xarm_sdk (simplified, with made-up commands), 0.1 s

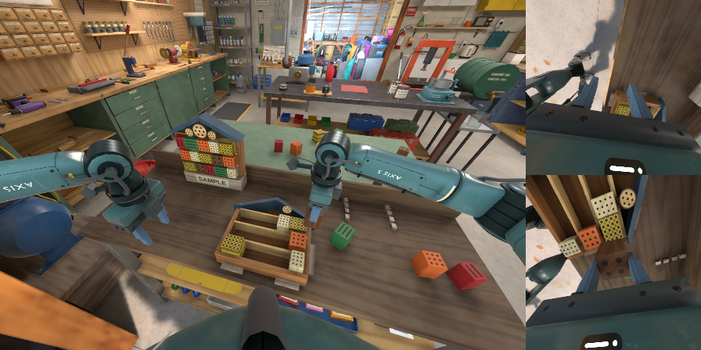R 455 -149 172, 4 -1 -100, 94 -33 4, 47. L 379 267 190, 0 -1 -100, 96 -27 1, 52. Base. Head 0 40. Camera 114 0 587, 77 0 -64, 0 -100 0
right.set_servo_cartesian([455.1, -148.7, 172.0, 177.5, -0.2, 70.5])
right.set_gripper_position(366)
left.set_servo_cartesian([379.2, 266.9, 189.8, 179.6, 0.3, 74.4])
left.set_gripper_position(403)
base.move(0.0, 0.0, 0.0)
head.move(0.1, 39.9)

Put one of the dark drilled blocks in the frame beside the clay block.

right.set_servo_cartesian([443.9, -97.7, 172.0, 177.1, -0.4, 73.0])
right.set_gripper_position(289)
left.set_servo_cartesian([377.9, 271.2, 189.9, 179.9, 0.2, 74.4])
base.move(0.1, -0.1, 0.0)
